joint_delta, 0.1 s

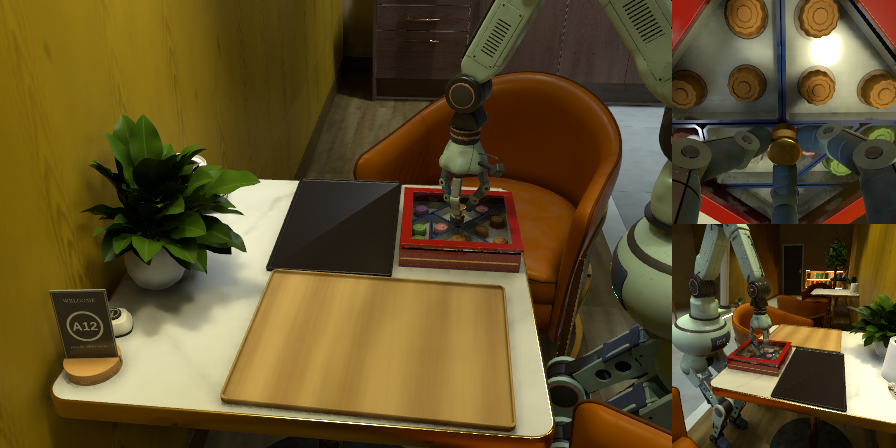R joints 9 20 125 4 25 -36, 360 -62 830, 0 0 -100, 91 41 0, 18, tips 0 -18 146, 16 9 146, -12 8 146. Torso joints 230. Base. Camera 216 1231 1538, 26 -82 -50, -96 -29 -2

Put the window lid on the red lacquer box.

R500500500500500505485t501524486i473479478m524486483
